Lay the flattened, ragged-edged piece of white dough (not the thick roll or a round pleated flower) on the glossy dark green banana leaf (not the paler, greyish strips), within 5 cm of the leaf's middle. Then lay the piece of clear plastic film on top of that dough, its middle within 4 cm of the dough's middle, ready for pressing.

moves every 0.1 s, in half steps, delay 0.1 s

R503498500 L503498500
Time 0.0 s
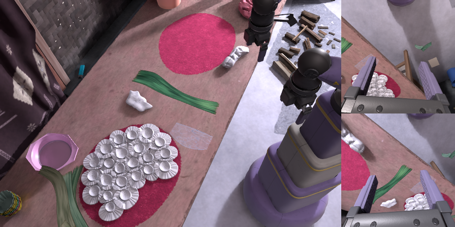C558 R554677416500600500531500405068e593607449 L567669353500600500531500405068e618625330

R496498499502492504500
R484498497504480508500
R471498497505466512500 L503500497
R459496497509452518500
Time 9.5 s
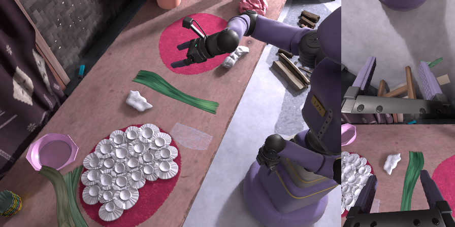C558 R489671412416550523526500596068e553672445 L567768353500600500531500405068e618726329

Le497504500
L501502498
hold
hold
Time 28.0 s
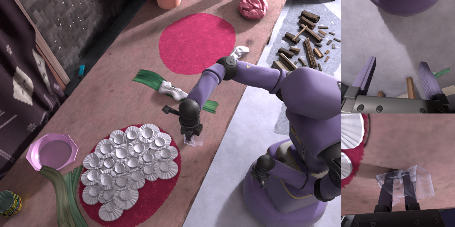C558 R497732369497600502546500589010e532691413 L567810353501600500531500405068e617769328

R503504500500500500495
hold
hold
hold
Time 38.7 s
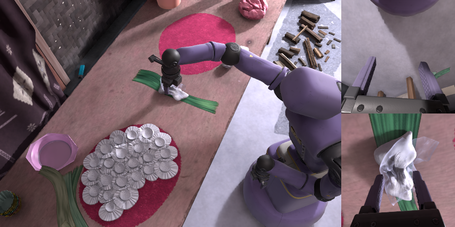C558 R479727422490599506559501581045e539692431 L567810353501600500531500405068e617769328

hold
hold
hold
hold
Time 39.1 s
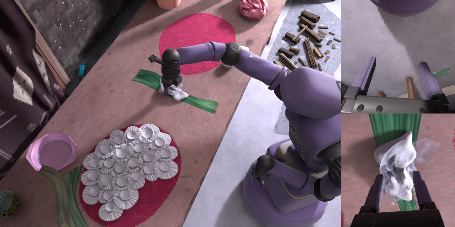C558 R479727422490599506559501581045e539692431 L567810353501600500531500405068e617769328

hold
hold
hold
hold
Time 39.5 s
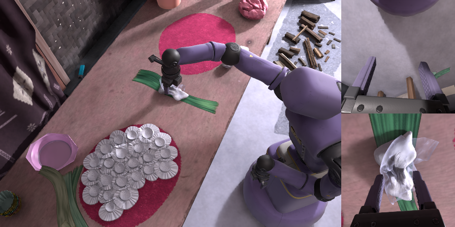C558 R479727422490599506559501581045e539692431 L567810353501600500531500405068e617769328

hold
hold
hold
hold
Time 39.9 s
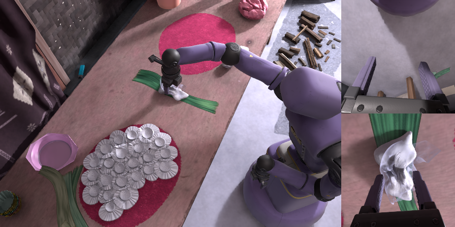C558 R479727422490599506559501581045e539692431 L567810353501600500531500405068e617769328

hold
hold
hold
hold
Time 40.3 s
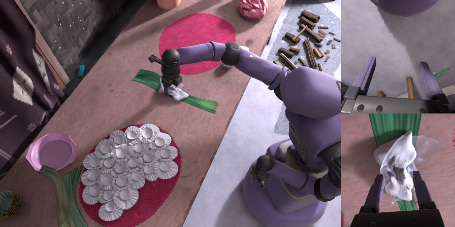C558 R479727422490599506559501581045e539692431 L567810353501600500531500405068e617769328

hold
hold
hold
hold
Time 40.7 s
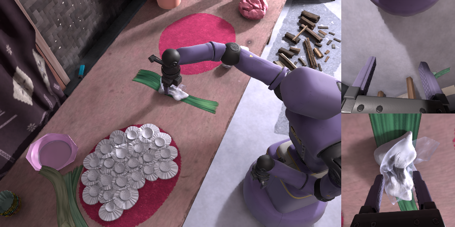C558 R479727422490599506559501581045e539692431 L567810353501600500531500405068e617769328

hold
hold
hold
hold
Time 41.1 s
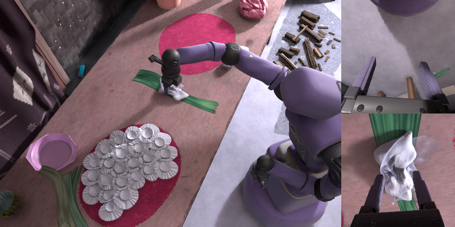C558 R479727422490599506559501581045e539692431 L567810353501600500531500405068e617769328

hold
hold
hold
hold
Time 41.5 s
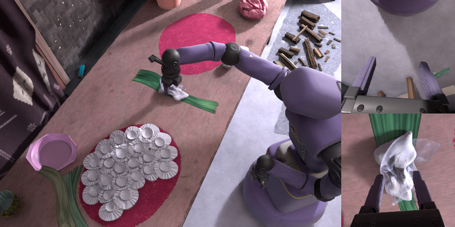C558 R479727422490599506559501581045e539692431 L567810353501600500531500405068e617769328

hold
hold
hold
hold
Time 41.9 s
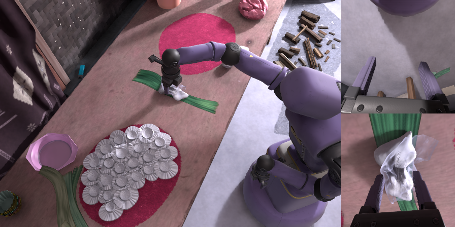C558 R479727422490599506559501581045e539692431 L567810353501600500531500405068e617769328

hold
hold
hold
hold
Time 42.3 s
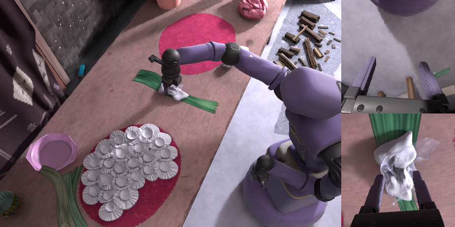C558 R479727422490599506559501581045e539692431 L567810353501600500531500405068e617769328

hold
hold
hold
hold
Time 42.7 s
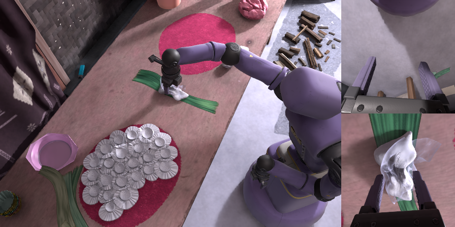C558 R479727422490599506559501581045e539692431 L567810353501600500531500405068e617769328

hold
hold
hold
hold
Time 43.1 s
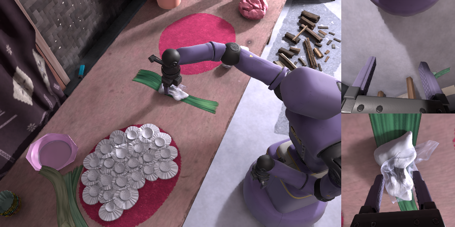C558 R479727422490599506559501581045e539692431 L567810353501600500531500405068e617769328

R504476498503500503500
R504454498503500505500
R507438498508500509500
R508430496513500516500
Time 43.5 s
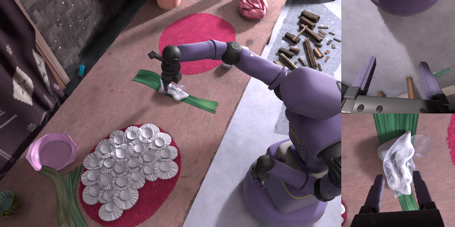C558 R480719422486599510559501581045e539689430 L567810353501600500531500405068e617769328

R512428492519500524500
R516430490522502529500
R516444490519500527500
R512462492515500520500e513484506
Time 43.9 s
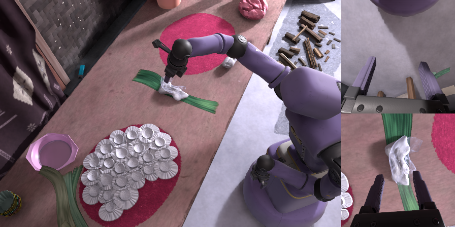C558 R482704421467591524559500581045e544684433 L567810353501600500531500405068e617769328

R507482495
R504494498
R503498500500500500500
hold
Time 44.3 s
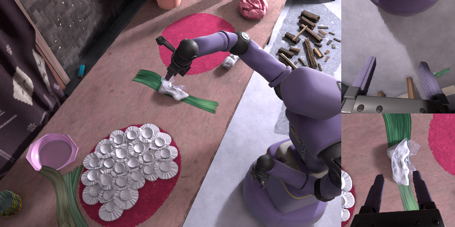C558 R482702420463589527559500581045e545682433 L567810353501600500531500405068e617769328

hold
hold
hold
hold
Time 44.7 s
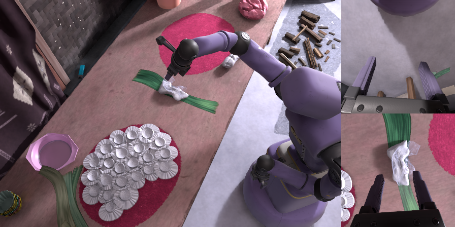C558 R483702420463589527559500581045e545682433 L567810353501600500531500405068e617769328

hold
hold
hold
hold
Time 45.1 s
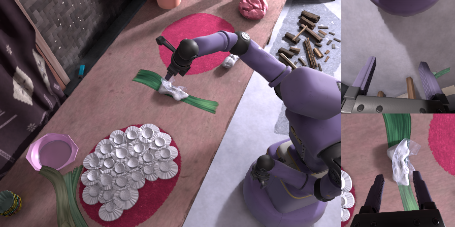C558 R482702420463589527559500581045e545682433 L567810353501600500531500405068e617769328

hold
hold
hold
hold
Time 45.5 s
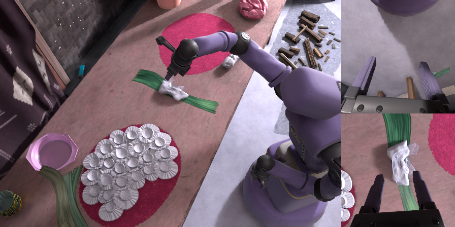C558 R482702420463589527559500581045e545682433 L567810353501600500531500405068e617769328

hold
hold
hold
hold
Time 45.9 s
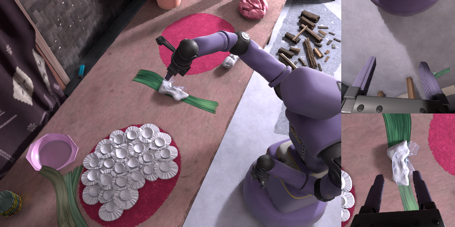C558 R482702420463589527559500581045e545682433 L567810353501600500531500405068e617769328

hold
hold
hold
hold
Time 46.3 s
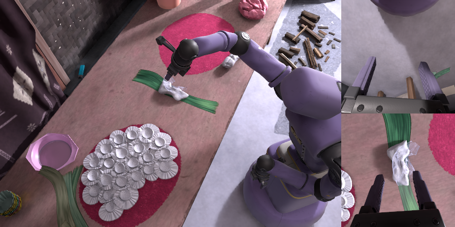C558 R482702420463589527559500581045e545682433 L567810353501600500531500405068e617769328

hold
hold
hold
hold
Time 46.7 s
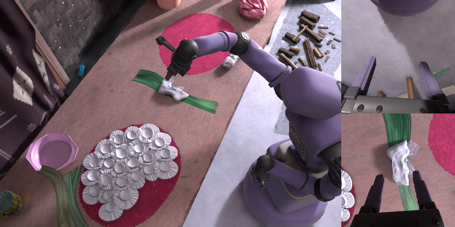C558 R482702420463589527559500581045e545682433 L567810353501600500531500405068e617769328

done
